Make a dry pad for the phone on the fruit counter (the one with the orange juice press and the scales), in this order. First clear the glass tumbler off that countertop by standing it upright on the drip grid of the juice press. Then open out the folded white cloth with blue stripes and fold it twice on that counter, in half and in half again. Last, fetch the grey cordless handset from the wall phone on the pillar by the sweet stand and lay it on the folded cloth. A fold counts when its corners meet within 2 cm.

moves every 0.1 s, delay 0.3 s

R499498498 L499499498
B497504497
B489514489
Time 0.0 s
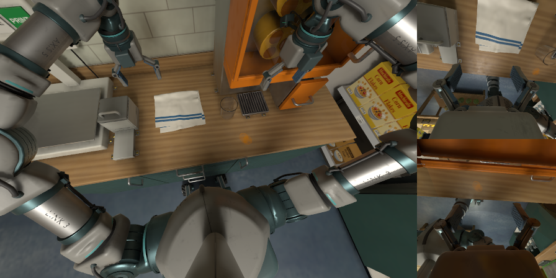C570 R559581323500600499596501527096e615549271 L451585332500600501596500527096e419547259 E484569

R498498497 B480527480
B474536474
L492497493 B472539473
R493496496 B474534476
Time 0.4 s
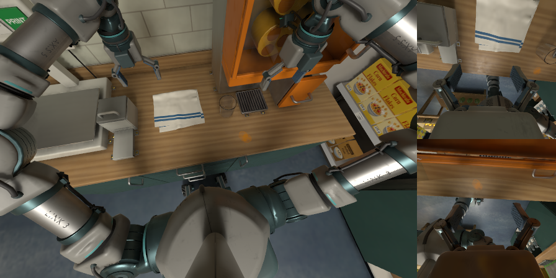C570 R558582322499600499596501527096e613549271 L450586331499600500596501527096e417547257 E484569

B481524482
hold
hold
hold
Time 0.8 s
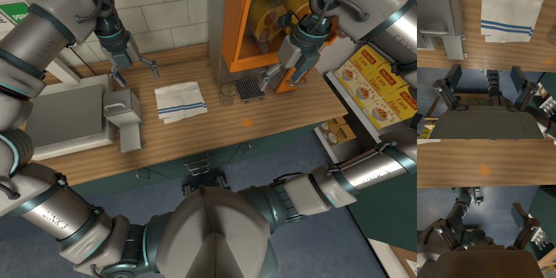C570 R558580323500600500596500527096e616548275 L450585332501600501596499527096e420547260 E484569

hold
hold
hold
hold
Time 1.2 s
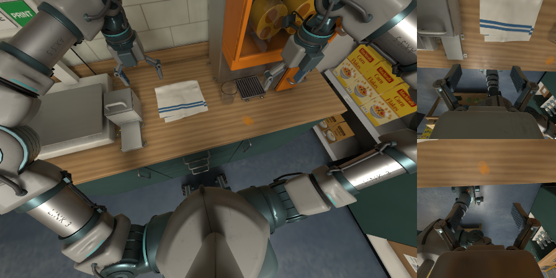C570 R560582324499600499596501527096e617550271 L453586332500600500596500527096e421547259 E484569

hold
hold
hold
L501498498 B500500500
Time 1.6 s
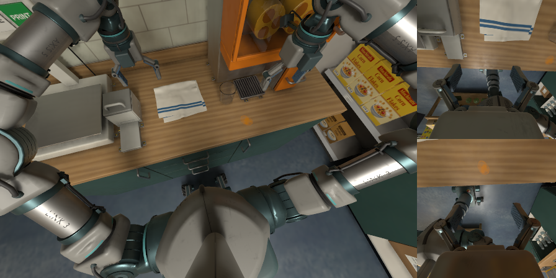C570 R558581323500600499596501527096e615549271 L451585332500600500596500527096e419547259 E484569

R500495498e498497502 L500495498e497504506
R499489497e498491501 L499489498e492505509
R498482497501500500500e498484500 L499482498501500500500e492502510
R499478497e498479499 L499478497e495497509
